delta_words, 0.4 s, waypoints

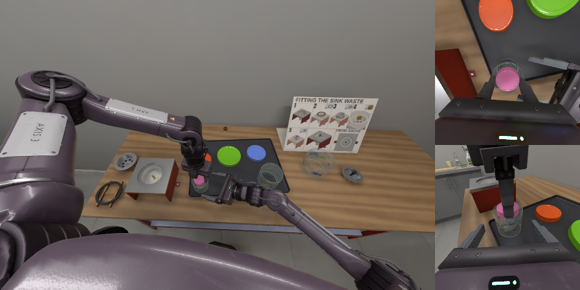R -35 617 275, -87 34 36, 38 0 92, 102. L -80 587 297, 0 100 0, 95 0 -31, 52. Base. Camera 680, 0 77 64, 100 0 0

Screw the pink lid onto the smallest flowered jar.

R right 0 L right 0 open 15 B500499500
